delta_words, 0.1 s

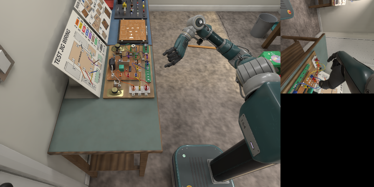R 143 613 643, -76 65 -1, 2 0 -100, 47, tips 15 4 124, 15 89 125, 7 44 74, -10 40 66, -21 39 59. Base. Camera 1550, 1 82 57, 100 -1 0

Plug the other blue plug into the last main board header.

R right 4 up 4 away 1 tipaway 0 open 11t500492500i500509500m500500500l499500500 B500500500
